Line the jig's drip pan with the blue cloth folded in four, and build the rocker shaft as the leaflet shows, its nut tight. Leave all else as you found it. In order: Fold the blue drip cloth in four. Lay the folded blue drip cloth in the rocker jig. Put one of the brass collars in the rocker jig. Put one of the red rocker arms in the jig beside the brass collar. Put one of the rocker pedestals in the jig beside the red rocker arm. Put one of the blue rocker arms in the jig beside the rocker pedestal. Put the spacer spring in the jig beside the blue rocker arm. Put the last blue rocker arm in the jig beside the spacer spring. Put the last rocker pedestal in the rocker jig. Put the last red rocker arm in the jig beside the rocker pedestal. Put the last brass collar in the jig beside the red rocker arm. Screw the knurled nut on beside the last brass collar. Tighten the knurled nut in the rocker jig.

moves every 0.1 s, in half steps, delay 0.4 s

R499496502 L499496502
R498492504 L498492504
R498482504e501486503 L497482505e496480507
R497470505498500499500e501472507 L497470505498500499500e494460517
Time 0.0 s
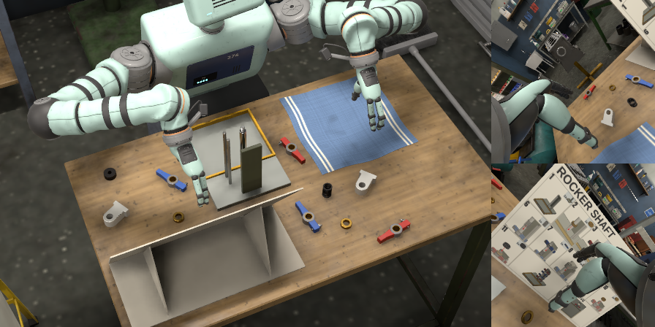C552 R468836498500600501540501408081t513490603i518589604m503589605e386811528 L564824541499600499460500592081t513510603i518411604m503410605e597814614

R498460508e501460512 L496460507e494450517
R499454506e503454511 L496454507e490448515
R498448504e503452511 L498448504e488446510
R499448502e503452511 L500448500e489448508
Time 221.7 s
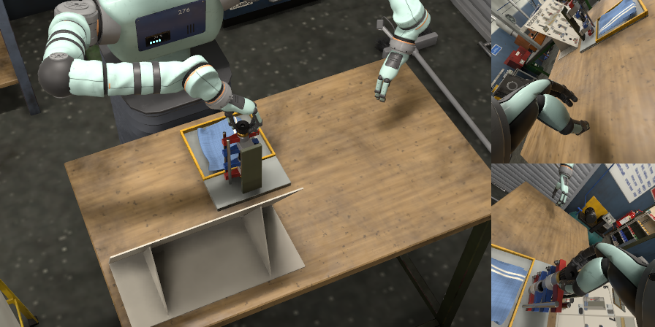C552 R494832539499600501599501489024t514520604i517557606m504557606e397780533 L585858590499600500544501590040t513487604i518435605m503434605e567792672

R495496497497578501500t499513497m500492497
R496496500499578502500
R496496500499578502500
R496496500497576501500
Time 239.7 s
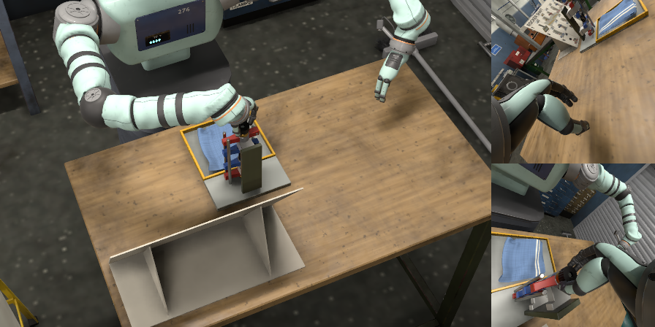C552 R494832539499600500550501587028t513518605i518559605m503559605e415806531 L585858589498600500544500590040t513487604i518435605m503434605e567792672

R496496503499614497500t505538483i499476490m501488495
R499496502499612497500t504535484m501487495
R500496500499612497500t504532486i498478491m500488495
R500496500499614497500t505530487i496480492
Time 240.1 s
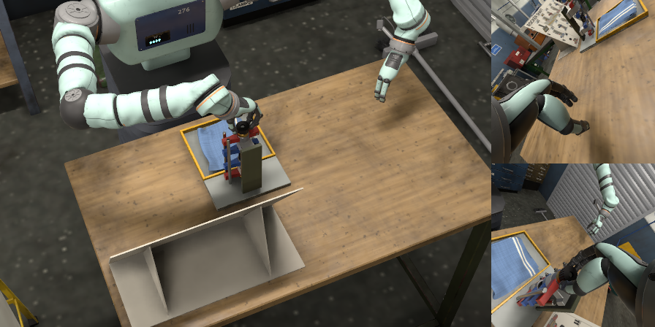C552 R494833539497600499589503546025t512520604i518557606m503558605e405804528 L584858589498600500545500590040t513487604i518435605m503434605e567792672

R500496500500614500500t505528489i496483493m500489496
R498496499500614500500t505525491i498484495m500491497
R496496498498614499500t504523492i500485495
R496498498497614501500t503522492m501492497
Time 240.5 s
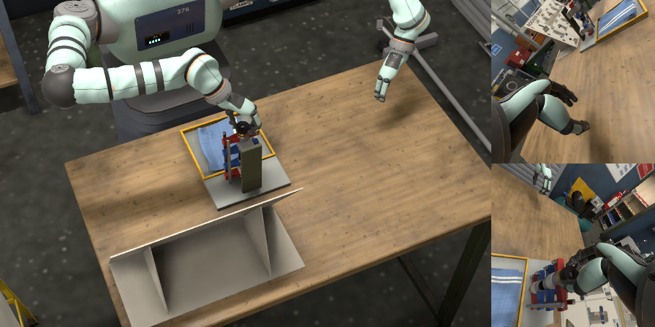C552 R494833539498600501593502463023t511522604i520556605m504558605e399788530 L584858590498600500544500590040t513487604i518435605m503434605e567792672

R495498497497614501500t502521493m501493498
R495498497497616501500i499486496
R496496500499606502500t501523493
R496496500498564499500t501523492i498486495
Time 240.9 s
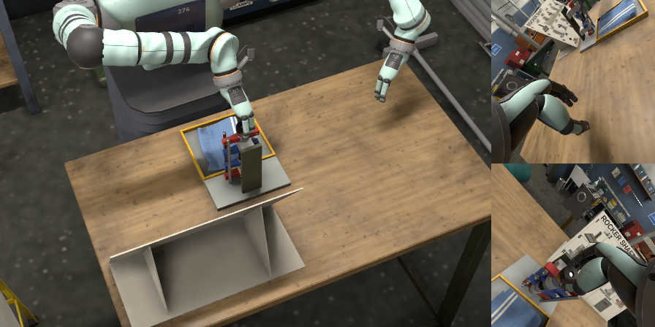C552 R494833538500600502532502405023t514522604i518557605m503558605e413770541 L585858589498600500545500590040t513487604i518435605m503434605e567792672

R495496502498522499500
hold
hold
R495496502500478500500t501517495i499489497m500495498
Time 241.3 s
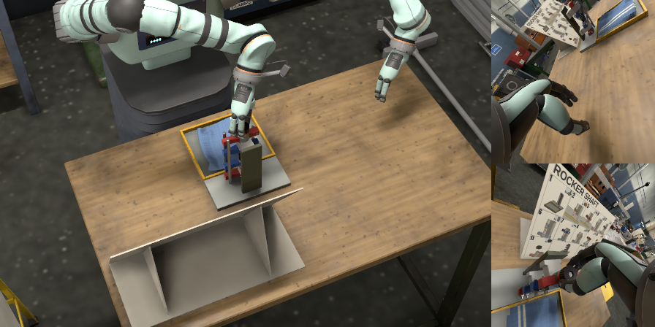C552 R494833538500600502454502411023t514521604i519557605m504558605e433763560 L585859590498600500544500590040t513487604i518435605m503434605e567792672

R495498502500456500500t500506499i500496499m500498499
R495498502500426500500t499499500i500501500m500501500
R495498502500400500500t499499500i500501500m500502500
R496498503503390499500t499499500i500502500m500503500e412544409
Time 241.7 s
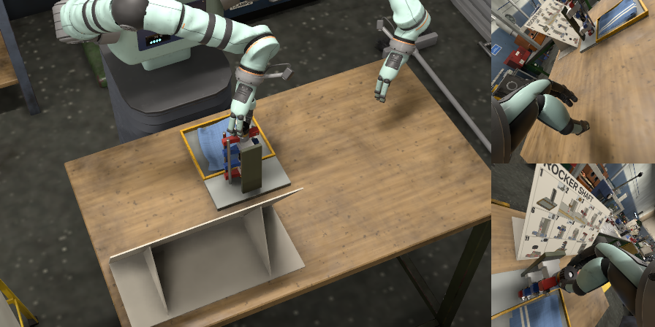C552 R494833538500600501452501412023t514521604i518557605m503557605e435763562 L585858589498600500545500590040t513487604i518435605m503434605e567792672

R498498504503388499500t499499500i500502500m500503500
R498496504501388498500t499496500i500503500m500504500
R497496505501388498500m500502500
R498496504502388496500
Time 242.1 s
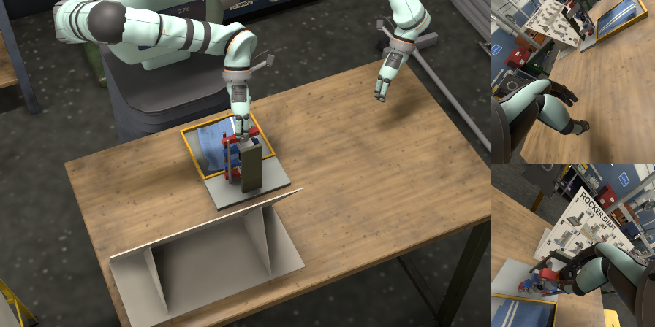C552 R494833538499600501510501400028t515518605i518559605m503558605e424764552 L584858590498600500545501590040t513487604i518435605m503434605e567792672

R497496501502386496500t499499500i500499500
R496496500500388496500t499500500i500499500
R497496501500388496500t499501500
R497494501502388496500i500501500
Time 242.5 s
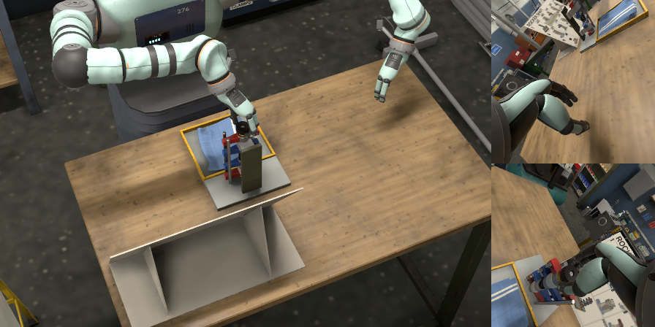C552 R494833539497600501580503440034t514515605i518562605m503562605e405778535 L584858589498600500544500590040t513487604i518435605m503434605e567792672

R497494501502388496500i500501500
R497496501501390498500
R497498501501396498500
R497498501502434496500
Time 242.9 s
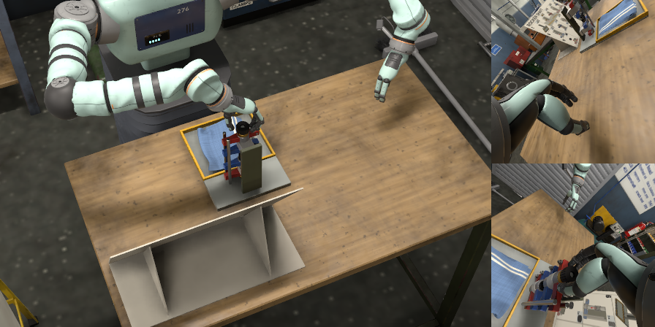C552 R494833539497600500598503520034t513515605i518562605m503562605e399796528 L584858589499600500544500590040t513487604i518435605m503434605e567792672

hold
Rt500501500
R495496502498500499500
hold
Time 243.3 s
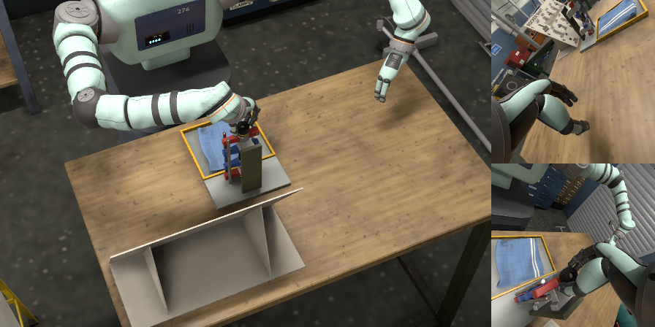C552 R494833540498600500556501583034t513516605i518562605m503562605e412805530 L585859589499600500544500590040t513487604i518435605m503434605e567792672

Rt500503500i500497500m500498500
R500496500500502500500t500506500i500495500m500496500
R501492498500506500500t500501500i500495500m500496500
R498494499498516499500i500495500m500496501
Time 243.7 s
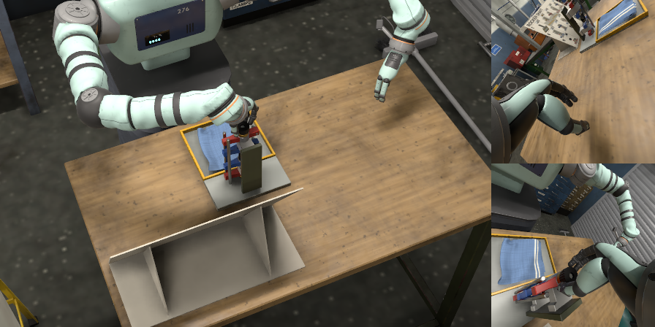C552 R493833540499600500553501585034t513516605i518562605m503562605e414806530 L584858589499600500544500590040t513487604i518435605m503434605e567792672

R497496501498532499500i500496500m500496500
R496496503500562500500t501516497i500492498m500497499
R496496503500592500500t503530490i499483494m500493497
R497496501499604497500t505540482i499477490m501490495
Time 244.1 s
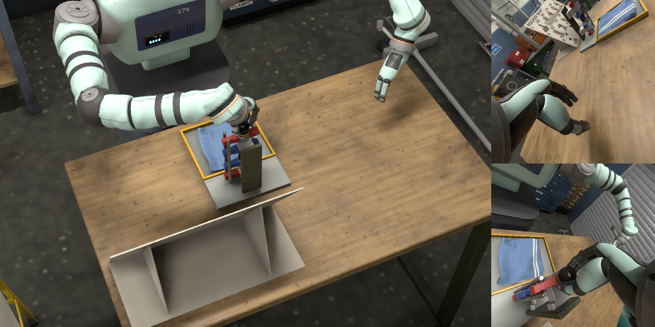C552 R494832539499600499556501583029t513517605i518558605m503558605e414805530 L585858589498600500545500590040t513487604i518435605m503434605e567792672

R499496502499606497500t504536484i499478491
R499494502501606498500t504535485m501488496
R499494502501606498500t504532487i498479492m500488496
R500494500501608498500t505529489i497482493m500489496
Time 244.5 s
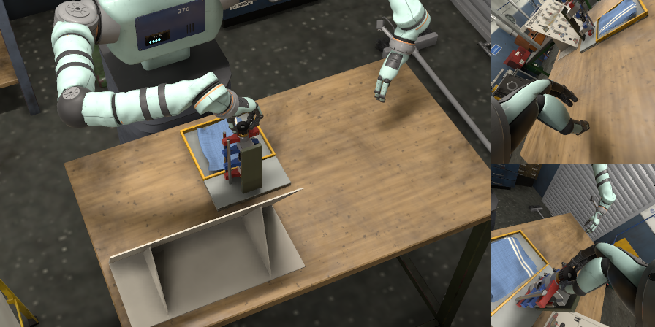C552 R494832539498600499591502542024t513520604i518556605m503556605e404803528 L584858589498600500545500590040t513487604i518435605m503434605e567792672

R499494502500608500500t506525492i497485495m500492497
R499496502498608499500t507521494i496488496m500494498
R498496499497608501500t507517495i497490496m500495498
R498496499499606502500t507515496i497491497
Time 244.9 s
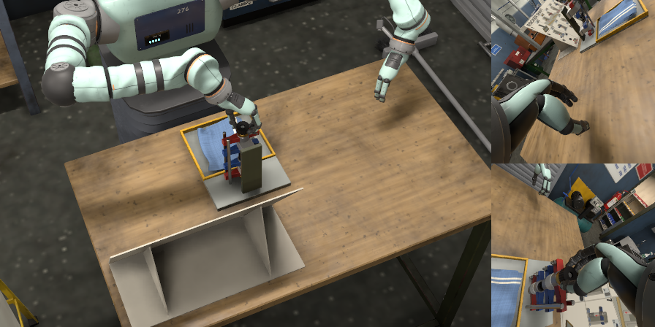C552 R494832539499600501593502463022t510521604i521554605m504557605e399787530 L584858589498600500544500590040t513487604i518435605m503434605e567792672

R498496499499608502500i498491497
R496496500499608502500t505518495i499488497m501493498
R497496501499600502500t504523492i500485495m501492497
R496496503499562502500t503527491i499482494m501491497
